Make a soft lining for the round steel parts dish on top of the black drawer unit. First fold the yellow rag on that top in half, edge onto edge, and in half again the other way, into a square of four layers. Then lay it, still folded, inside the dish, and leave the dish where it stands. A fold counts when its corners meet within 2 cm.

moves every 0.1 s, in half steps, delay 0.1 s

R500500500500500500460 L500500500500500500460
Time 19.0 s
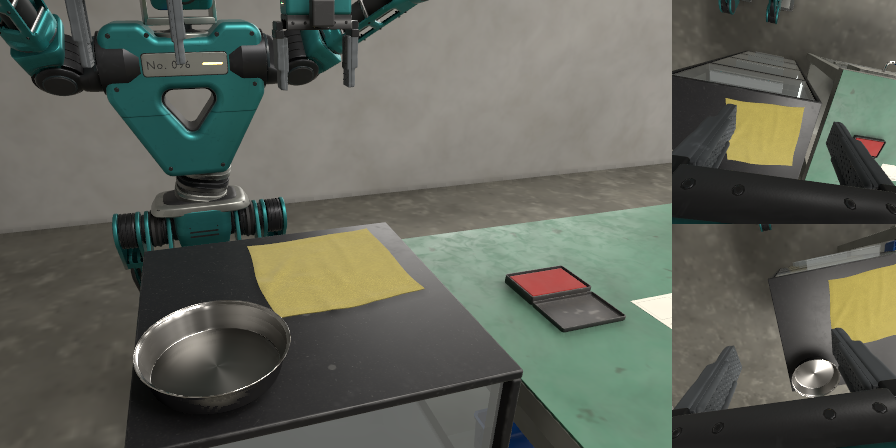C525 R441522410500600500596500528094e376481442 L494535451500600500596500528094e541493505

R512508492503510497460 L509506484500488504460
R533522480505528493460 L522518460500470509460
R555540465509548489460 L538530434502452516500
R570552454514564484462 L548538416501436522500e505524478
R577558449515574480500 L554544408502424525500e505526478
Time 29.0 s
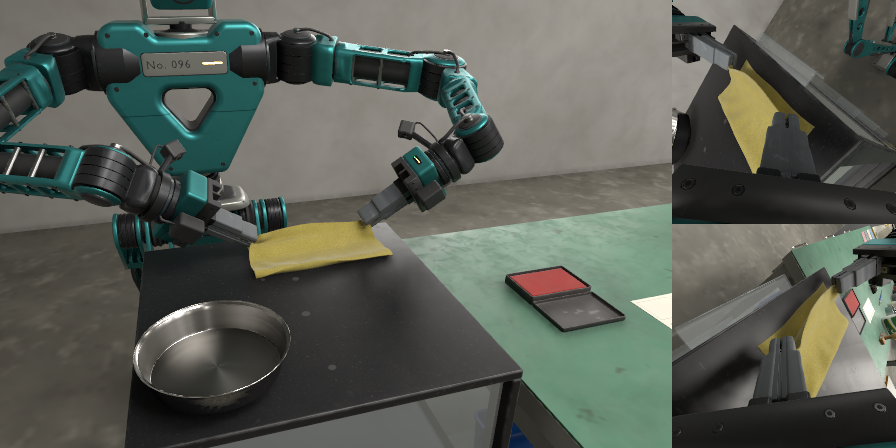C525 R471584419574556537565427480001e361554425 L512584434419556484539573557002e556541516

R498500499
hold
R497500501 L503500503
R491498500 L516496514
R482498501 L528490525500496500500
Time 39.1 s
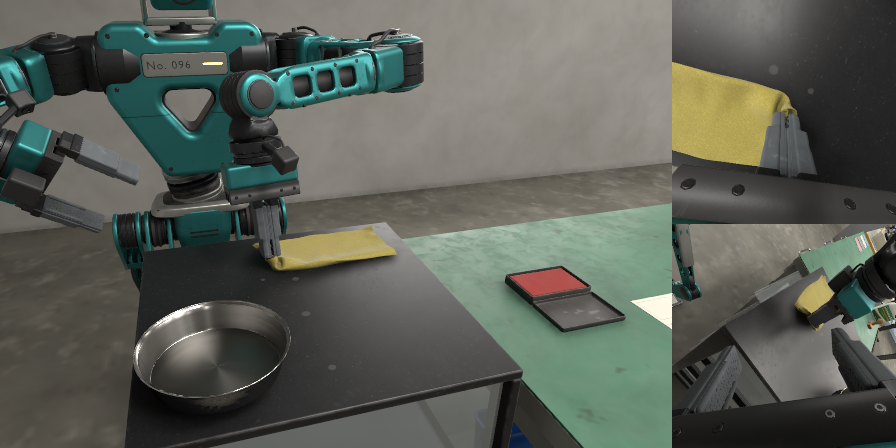C525 R430564405574556538565427480094e335544432 L479585410506598484407500464002e529528470

L505480502494500513500
hold
hold
hold
L507486503497500512500
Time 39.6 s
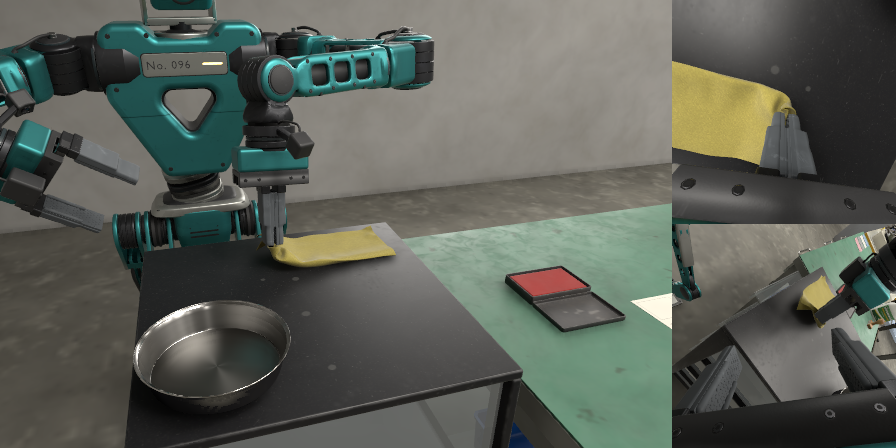C525 R430564405574556538565427480094e335544432 L479582410501598481407494464002e532528472

L514472504493498521500
L523466508491498526500
L526466511489500530500
L531466514486500533500
L537470516486500533500
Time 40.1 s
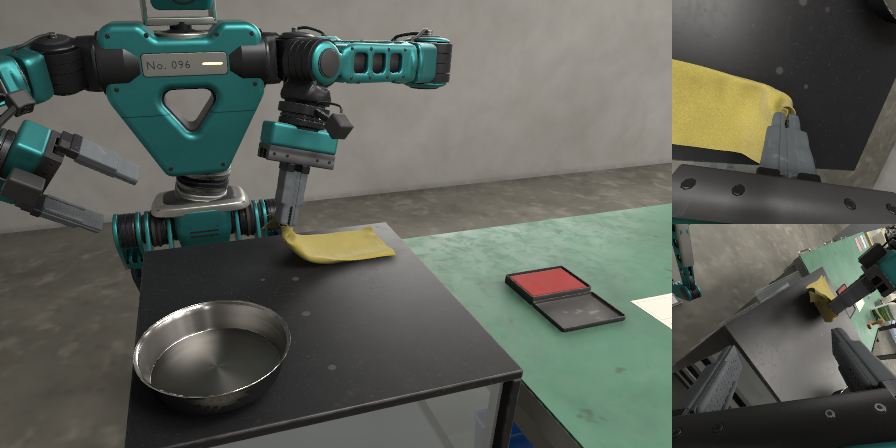C525 R430564405574556538565427480094e335544432 L485573412476593471412467465002e544531486

L541476516488500532500
L541480516488500532500
L543486517487500534500
L545492517487500534500
L545500517488500532500
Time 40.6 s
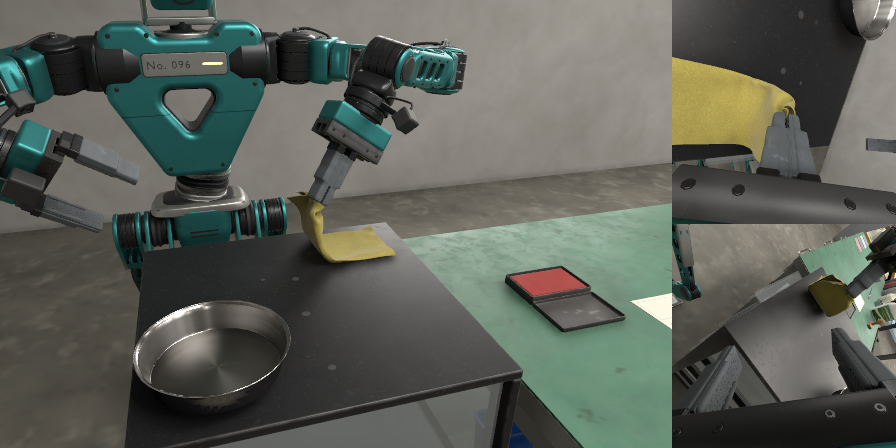C525 R430564405574556538565427480094e335544432 L497568417449577461428438471002e554537506

L543504517486498531500
L541510516486498531500
L540516518488500532500
L537520514488500532500
L534526513486500531500
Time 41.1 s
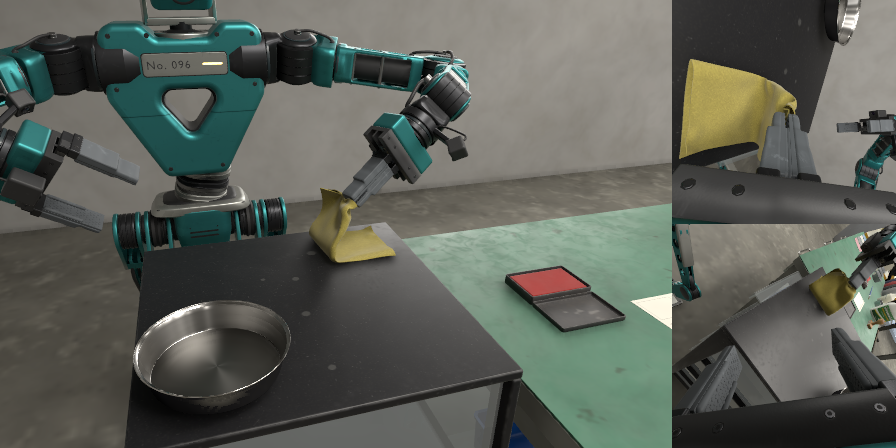C525 R430564405574556538565427480094e335544432 L509572422430553452450416479002e556543521

L532538512490500522500
L530548511495500511500
L520544509498500504500
L508536506
L502520501e500498500
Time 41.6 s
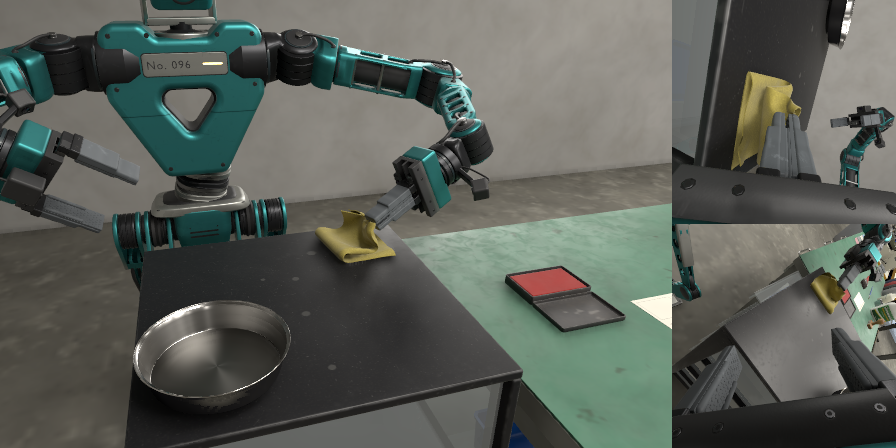C525 R430564405574556538565427480094e335544432 L515582424425543450460410483002e556547525

L500508500
hold
hold
L507502503
L514502504
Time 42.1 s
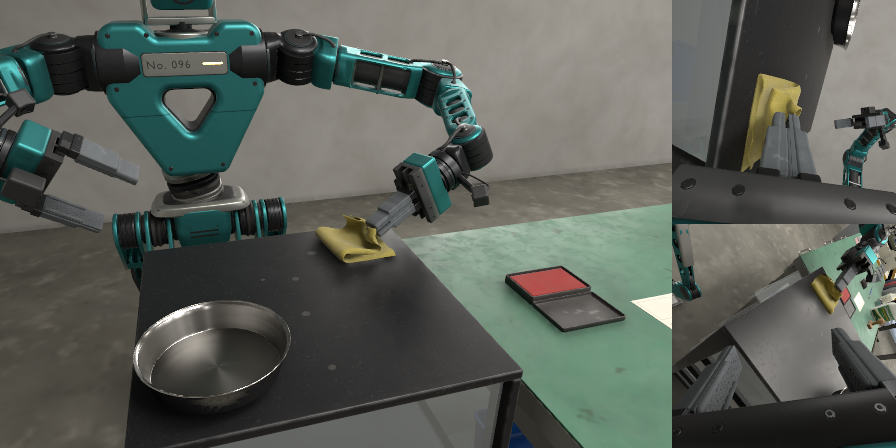C525 R430564405574556538565427480094e335544432 L516584425425543450460410483002e556546525

L516504503
L516508503
L513510501
L511510500
hold
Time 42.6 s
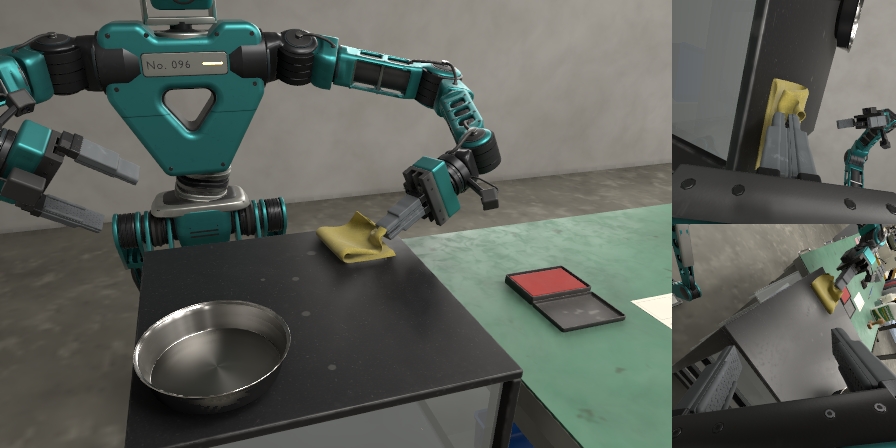C525 R430564405574556538565427480094e335544432 L520586425425543450460410483002e556547525

hold
hold
L504500502
L509500504
L509498504
L507496503500500500514
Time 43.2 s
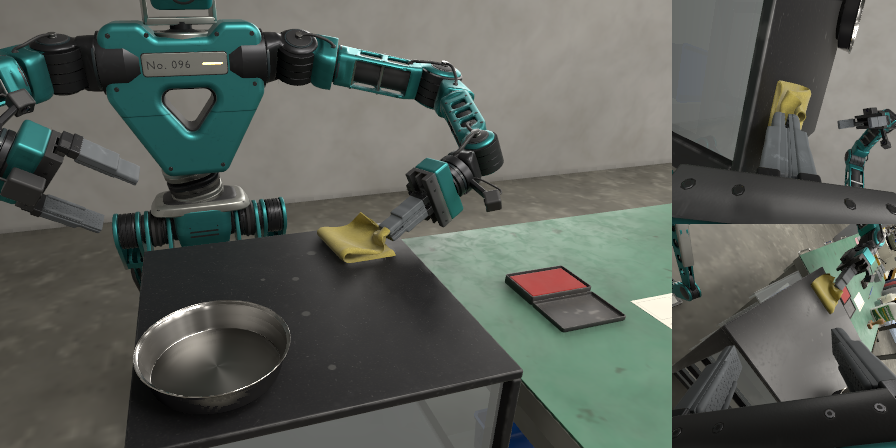C525 R430564405574556538565427480094e335544432 L521586426425543450460410483002e556547525

hold
hold
hold
L504500500
L517498505
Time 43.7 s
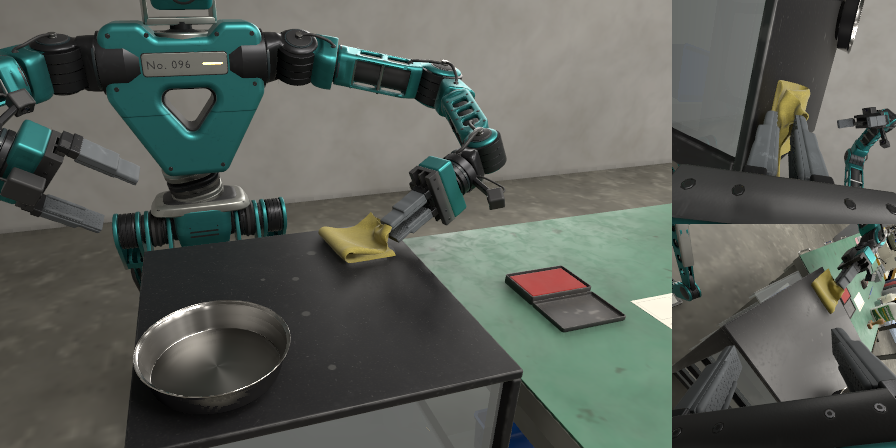C525 R430564405574556538565427480094e335544432 L522585426425543450460410483016e556547525

L527492512502500496500
L532482516508500482500
L531470514516500463514
L518464508521502452500
L505462502521500448500
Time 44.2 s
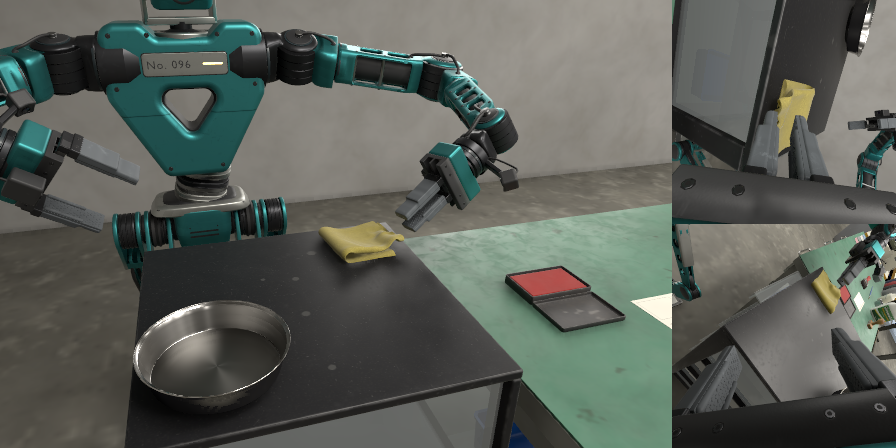C525 R430564405574556538565427480094e335544432 L529580429435561455443421476019e557541527

L491464496522500446500
L480466491523500447500
L466474483523500447500
L455482478521500448500
L445494476519500452500e475474402
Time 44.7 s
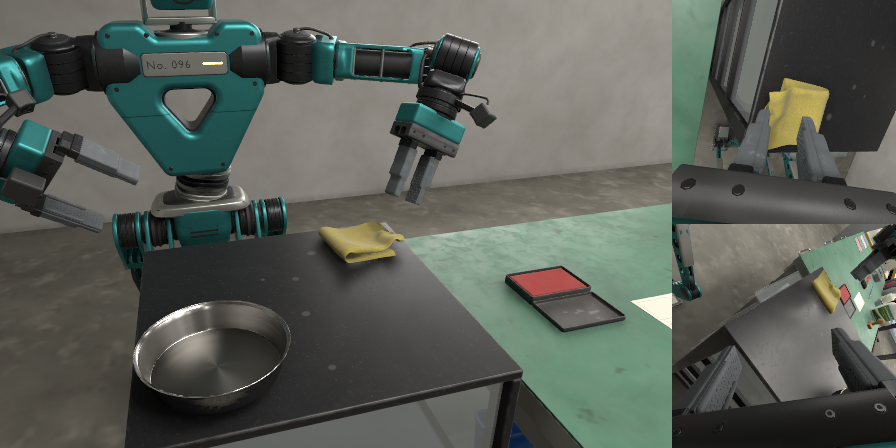C525 R430564405574556538565427480094e335544432 L524572427475592471413465464030e555535510

L442504477519500456500
L451508478513500466500
L463510484508500477500
L481506494505500489500
hold
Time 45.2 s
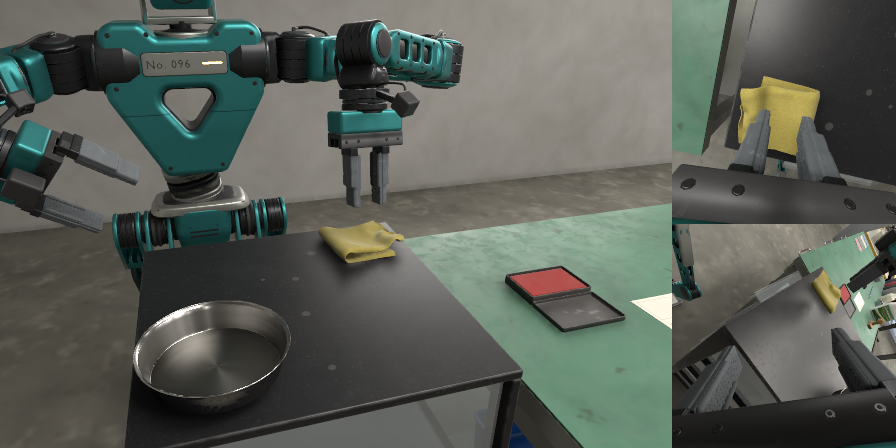C525 R430564405574556538565427480094e335544432 L511573422506598484408499462030e547531491

L500500500500500500500
hold
L502502501
L517506505501498507500
L536510512502498516500
L548518515501498522500
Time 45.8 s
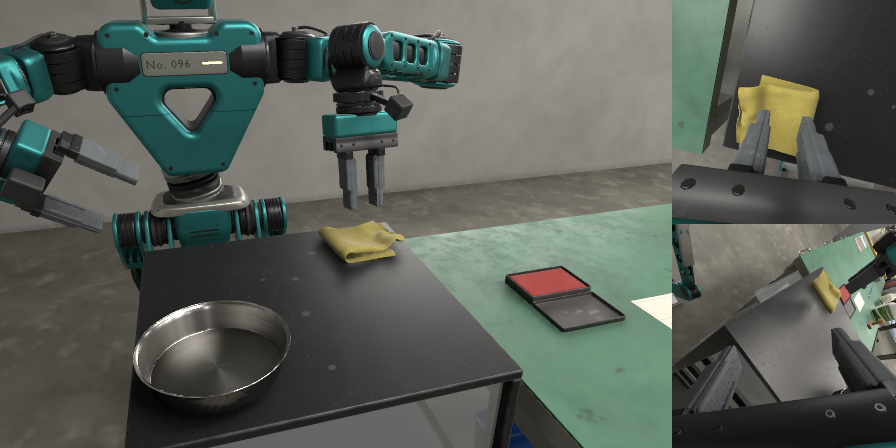C525 R430564405574556538565427480094e335544432 L514574422503599484408497461030e549532495

L552526516502498529500
L542534514503496534500
L530538511503496534500
L517538505501498522500
L508534501501498513500
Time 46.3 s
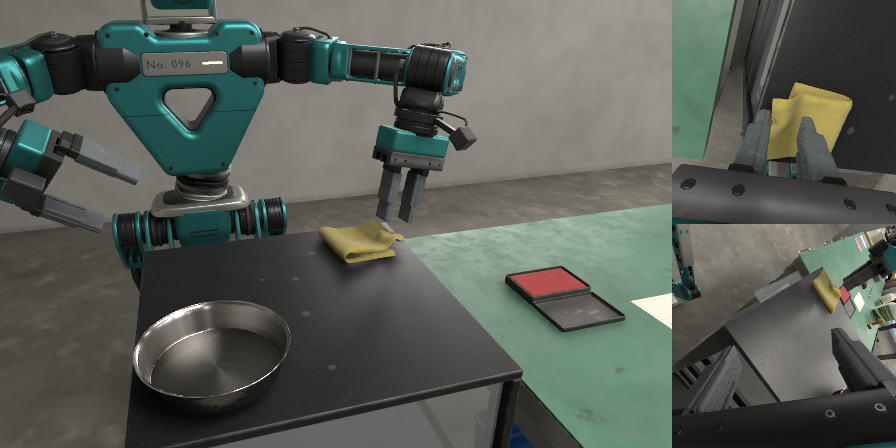C525 R430564405574556538565427480094e335544432 L525582426476596486414472458030e553538505

L500530500
L498522499
L493512497
L488504493
L487502490500504500500
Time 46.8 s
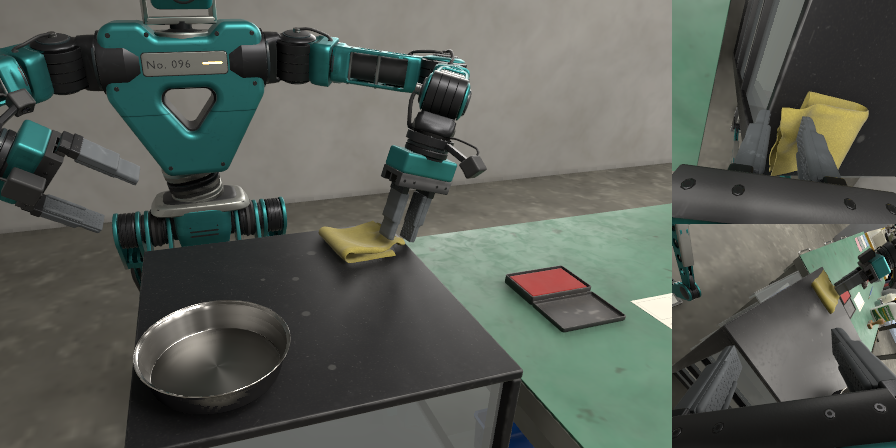C525 R430564405574556538565427480094e335544432 L524588425472595486415469457030e553540505

L488500488500508500500
L489500486500510500500
L488500484500512500500
L487500485500512500500
L489498486500512500500
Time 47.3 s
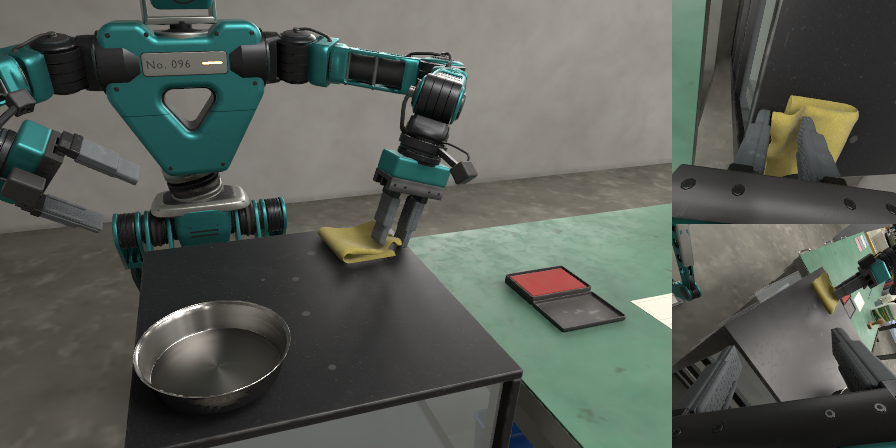C525 R430564405574556538565427480094e335544432 L520588422471595489412469465030e551541499

hold
L499500497
hold
hold
L494500499500504500500
L488500497500510500500
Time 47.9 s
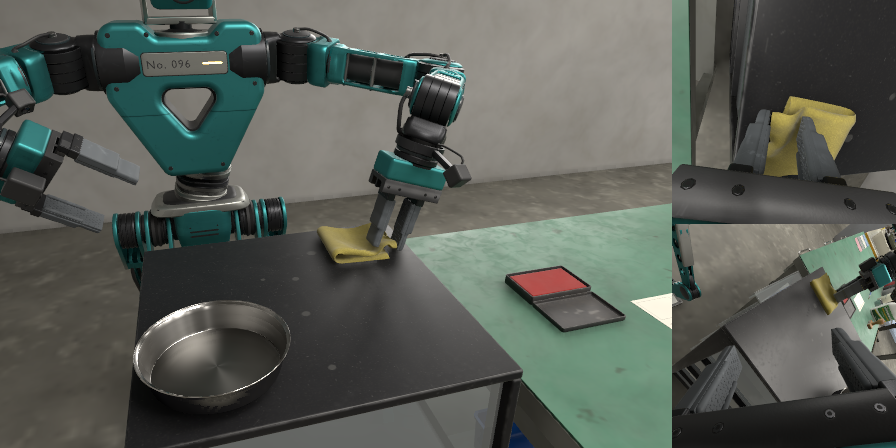C525 R430564405574556538565427480094e335544432 L519588420470595490410469470030e550541497

L485500495500512500500
L483500495500512500500
L482500496500510500500
L483500495500506500500
L486500496
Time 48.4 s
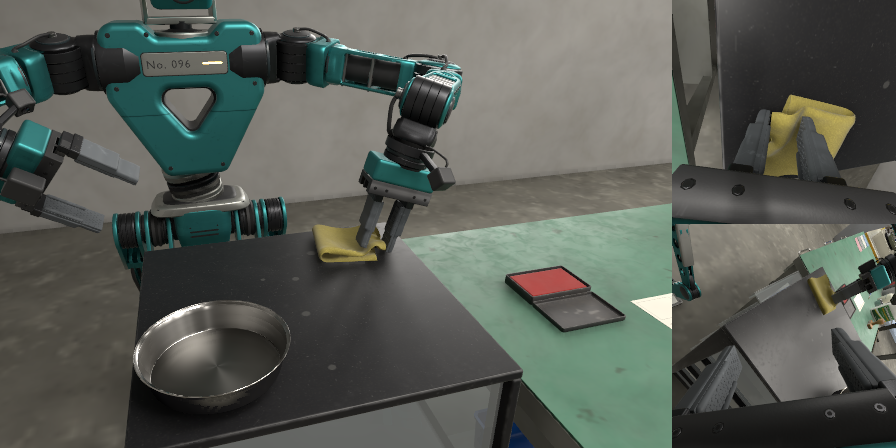C525 R430564405574556538565427480094e335544432 L514588419470595493407469479030e548541494

L493500497500502500500
L500496500
L507490503
L512476507500498496500
L511464514501498492500
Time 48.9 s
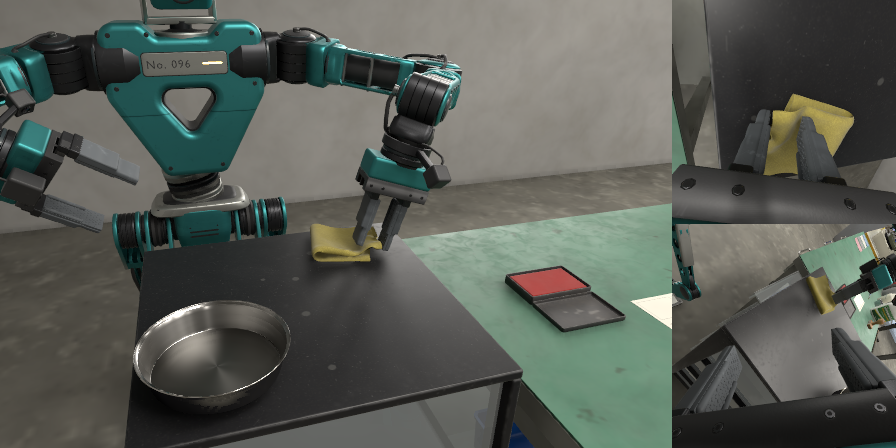C525 R430564405574556538565427480094e335544432 L515585419471595493407470479030e549540494

L507462518501500492500
L506470520503500493500
L503484512502500495500
hold
L500500500
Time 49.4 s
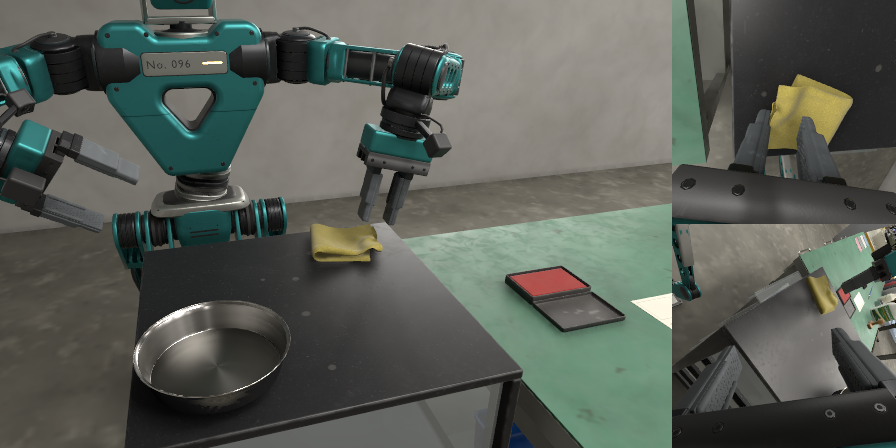C525 R430564405574556538565427480094e335544432 L516579423477597495405476478030e550537496

hold
R504500500500502500460 L500500500500500500470
R528502506508510501460 L499500493501500498500
R556506512518520504460 L497502488502498496500
R580512516527530503500e525506487 L497504481501496494500
R599514519531538503460e531502483 L497504477501496492500e484490476
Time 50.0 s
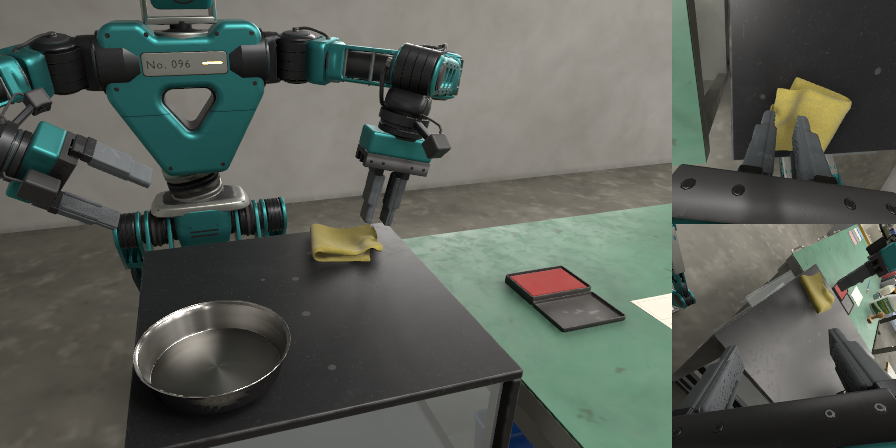C525 R439565407577554535564431467080e338545430 L516579421478598495405478477011e548537493

R605512520536544503460 L497504477502496490500
R605514520540548504460 L496504479502494490500
R606516518541550505460 L496504479502494490500
R604518517541550505460 L498504479503494488500
R593518512540548504461e562456477 L496506483505494489500
